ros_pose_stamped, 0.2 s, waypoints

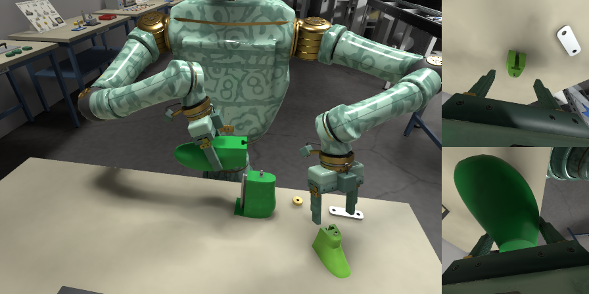R 383 15 193, 2 37 -93, -100 -7 -5, 85. L 467 299 119, 27 14 -95, -44 90 1, 81. Base. Camera 913 101 597, -81 -12 -58, -15 99 0
right_pose: {position: {x: 0.3831, y: 0.0150, z: 0.1929}, orientation: {x: -0.722, y: 0.665, z: 0.119, w: 0.147}}
right_gripper: {position: 0.0853}
left_pose: {position: {x: 0.4672, y: 0.2989, z: 0.1190}, orientation: {x: -0.224, y: 0.962, z: 0.038, w: 0.150}}
left_gripper: {position: 0.0815}
base: {forward: 0.0000, left: 0.0000, turn_left: 0.000}

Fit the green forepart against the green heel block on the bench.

right_pose: {position: {x: 0.3787, y: 0.0162, z: 0.1908}, orientation: {x: -0.699, y: 0.693, z: 0.119, w: 0.133}}
right_gripper: {position: 0.0750}
left_pose: {position: {x: 0.4671, y: 0.2987, z: 0.1191}, orientation: {x: -0.224, y: 0.962, z: 0.038, w: 0.150}}
